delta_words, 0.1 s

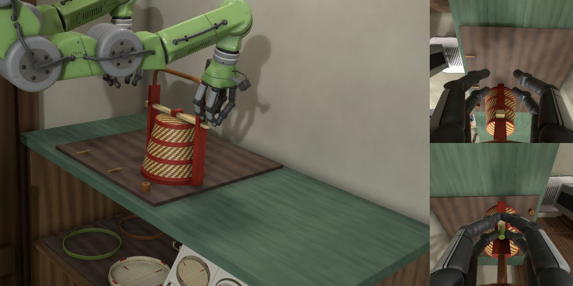R 24 398 1348, -13 98 15, -73 1 -69, 0, tips 18 -6 146, 18 5 146, -18 12 146, -18 -12 146. L -238 390 1626, 5 100 -5, 73 0 69, 40, tips 19 28 147, 18 -28 147, -18 -28 147, -18 28 147. Base. Camera 1405, 3 33 95, 100 -8 0

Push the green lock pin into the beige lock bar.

R down 6t500508496i500487494m500487494r500513494 L right 0 open 1t500500500i500500500m500500500r500500500 B500500500
